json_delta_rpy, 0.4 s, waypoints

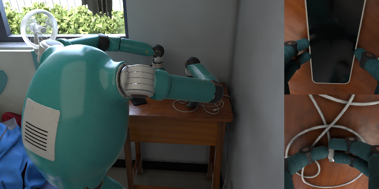R 550 -194 748, 0 0 -100, -75 -66 0, 2, tips 0 -13 129, 12 4 131, -12 10 130. L 581 29 762, 0 0 -100, 89 -45 0, 68, tips 0 45 145, 12 -41 147, -12 -41 147. Base. Camera -654 -791 1585, 69 53 -50, 58 -81 -5

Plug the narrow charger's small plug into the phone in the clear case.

{"right": {"position": {"x": -0.3, "y": 0.0, "z": 12.4}, "rotation": {"roll": 0.0, "pitch": 0.0, "yaw": 0.1}, "grip": 0.00, "thumb": {"thumb_x": 0.0, "thumb_y": 4.8, "thumb_z": -2.1}, "index": {"index_x": 0.0, "index_y": -2.5, "index_z": -1.7}, "middle": {"middle_x": 0.0, "middle_y": -4.0, "middle_z": -2.0}}, "left": {"position": {"x": 0.0, "y": 0.0, "z": -0.2}, "rotation": {"roll": 0.0, "pitch": 0.2, "yaw": -0.1}, "grip": 0.43, "thumb": {"thumb_x": 0.0, "thumb_y": -31.6, "thumb_z": -6.9}, "index": {"index_x": 0.0, "index_y": 24.0, "index_z": -4.0}, "middle": {"middle_x": 0.0, "middle_y": 26.7, "middle_z": -4.9}}}
